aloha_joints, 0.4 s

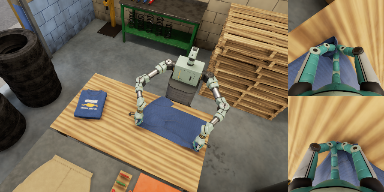R joints 78 35 -77 68 -139 85 5, 705 -281 41, 41 0 -91, -91 -6 -41, 0, tips 0 -8 144, 1 8 142, -7 -2 142. L joints 89 38 -98 64 -118 70 10, 708 325 42, 41 0 -91, 91 -1 41, 3, tips 0 9 144, 9 -5 144, -8 -4 143. Torso joints 288. Base. Camera 1472 62 1604, -57 -21 -80, -40 91 4
[1.546, 0.665, -1.713, 1.121, -2.067, 1.224, 0.178, 0.02, 0.000, 0.009, 0.144, 0.009, -0.005, 0.144, -0.008, -0.004, 0.143, 1.364, 0.611, -1.336, 1.186, -2.429, 1.485, 0.088, 0.00, 0.000, -0.008, 0.144, 0.001, 0.008, 0.142, -0.007, -0.002, 0.142, 0.288, 0.000, 0.000, 0.000]

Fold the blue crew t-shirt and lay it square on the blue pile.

[1.505, 0.595, -1.691, 0.965, -2.032, 1.178, 0.106, 0.23, 0.000, -0.017, 0.125, -0.023, 0.014, 0.113, 0.023, 0.014, 0.113, 1.349, 0.545, -1.325, 1.040, -2.418, 1.415, 0.039, 0.26, 0.000, 0.020, 0.123, -0.025, -0.015, 0.113, 0.026, -0.015, 0.112, 0.288, 0.000, 0.000, 0.000]
